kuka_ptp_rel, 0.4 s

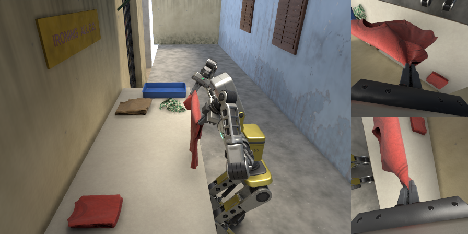R joints 155 56 -80 108 -52 100 -27, 272 -180 387, 56 31 -77, 81 1 59, 3. L joints 137 59 -61 104 -50 105 -107, 270 198 386, 43 -46 -78, 10 88 -47, 3. Torso joints 233. Base. Camera 428 1203 923, -3 -89 -45, -100 4 -1

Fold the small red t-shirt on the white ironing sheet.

R: PTP_REL {A1 -0.52, A2 2.93, A3 0.80, A4 5.76, A5 1.56, A6 -1.40, A7 2.94}
R: GRIP(6.0)
L: PTP_REL {A1 -1.96, A2 3.33, A3 0.96, A4 5.16, A5 2.40, A6 -1.65, A7 1.27}
L: GRIP(5.3)
